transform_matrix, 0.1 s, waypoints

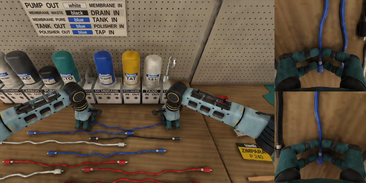R 482 -152 -7, 0 1 -100, 97 24 0, 2, tips 19 -8 110, 19 10 110, -19 14 109, -19 -14 109. L 482 243 -7, 0 0 -100, -97 23 0, 2, tips 19 9 109, 19 -9 109, -19 -15 109, -19 14 109. Base. Head 0 45. Camera 134 0 567, 71 0 -71, 0 -100 0
right matrix: -0.244 0.970 0.001 0.482 0.970 0.244 0.005 -0.152 0.005 0.002 -1.000 -0.007; gripper: 0.002; thumb: 0.019 -0.008 0.110; index: 0.019 0.010 0.110; middle: -0.019 0.014 0.109; ring: -0.019 -0.014 0.109
left matrix: -0.228 -0.974 0.002 0.482 -0.974 0.228 -0.004 0.243 0.004 -0.003 -1.000 -0.007; gripper: 0.002; thumb: 0.019 0.009 0.109; index: 0.019 -0.009 0.109; middle: -0.019 -0.015 0.109; ring: -0.019 0.014 0.109
base: 0.000 0.000 0.000
head: -0.001 0.785

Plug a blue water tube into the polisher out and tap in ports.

right matrix: -0.243 0.970 0.000 0.482 0.970 0.243 0.002 -0.153 0.002 0.001 -1.000 0.001; gripper: 0.000; thumb: 0.019 -0.005 0.108; index: 0.019 0.005 0.107; middle: -0.019 0.009 0.106; ring: -0.019 -0.009 0.106
left matrix: -0.228 -0.974 0.002 0.483 -0.974 0.228 -0.002 0.243 0.002 -0.003 -1.000 0.002; gripper: 0.000; thumb: 0.019 0.006 0.108; index: 0.019 -0.006 0.107; middle: -0.019 -0.010 0.107; ring: -0.019 0.010 0.107
head: 0.000 0.782
